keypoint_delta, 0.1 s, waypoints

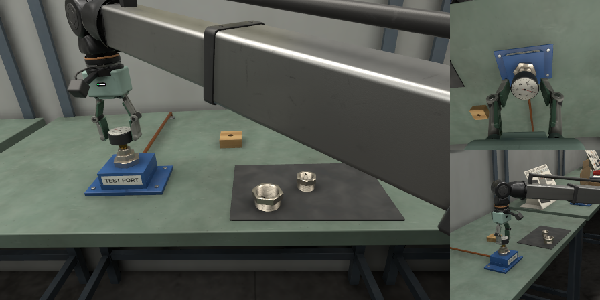R -236 233 586, 0 100 -1, -99 0 14, 58. Base. Camera 354, -3 44 90, 100 6 0

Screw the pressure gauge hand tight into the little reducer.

R499500500458500528545500472 B500500500
